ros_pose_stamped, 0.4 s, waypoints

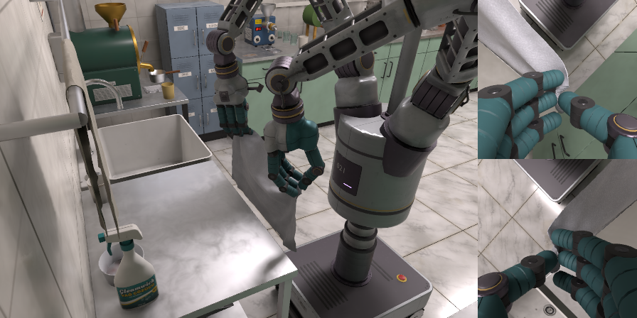R 510 -247 1096, -22 0 -97, 69 71 -16, 0, tips 0 -15 231, 37 4 233, 0 13 236, -37 5 233. L 512 157 1094, -21 1 -98, -69 71 16, 0, tips 0 16 231, 37 -3 233, 0 -12 235, -37 -5 233. Camera 1034 856 1695, -36 -78 -52, -91 42 0
right_pose: {position: {x: 0.5103, y: -0.2467, z: 1.0960}, orientation: {x: -0.380, y: -0.918, z: 0.044, w: 0.103}}
right_gripper: {position: 0.0000}
right_thumb: {thumb_x: 0.0000, thumb_y: -0.0148, thumb_z: 0.2314}
right_index: {index_x: 0.0368, index_y: 0.0040, index_z: 0.2326}
right_middle: {middle_x: 0.0000, middle_y: 0.0129, middle_z: 0.2359}
right_ring: {ring_x: -0.0368, ring_y: 0.0048, ring_z: 0.2327}
left_pose: {position: {x: 0.5124, y: 0.1568, z: 1.0943}, orientation: {x: 0.380, y: -0.919, z: -0.045, w: 0.098}}
left_gripper: {position: 0.0000}
left_thumb: {thumb_x: 0.0000, thumb_y: 0.0159, thumb_z: 0.2312}
left_index: {index_x: 0.0368, index_y: -0.0029, index_z: 0.2329}
left_middle: {middle_x: 0.0000, middle_y: -0.0121, middle_z: 0.2354}
left_ring: {ring_x: -0.0368, ring_y: -0.0049, ring_z: 0.2328}

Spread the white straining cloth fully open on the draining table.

right_pose: {position: {x: 0.5087, y: -0.2463, z: 1.0877}, orientation: {x: -0.379, y: -0.919, z: 0.042, w: 0.099}}
right_gripper: {position: 0.0003}
right_thumb: {thumb_x: 0.0000, thumb_y: -0.0071, thumb_z: 0.2280}
right_middle: {middle_x: 0.0000, middle_y: 0.0037, middle_z: 0.2323}
right_ring: {ring_x: -0.0369, ring_y: 0.0044, ring_z: 0.2326}
left_pose: {position: {x: 0.5116, y: 0.1569, z: 1.0867}, orientation: {x: 0.380, y: -0.919, z: -0.041, w: 0.095}}
left_gripper: {position: 0.0002}
left_thumb: {thumb_x: 0.0000, thumb_y: 0.0086, thumb_z: 0.2282}
left_index: {index_x: 0.0369, index_y: -0.0029, index_z: 0.2330}
left_middle: {middle_x: 0.0000, middle_y: -0.0045, middle_z: 0.2329}
left_ring: {ring_x: -0.0369, ring_y: -0.0049, ring_z: 0.2329}
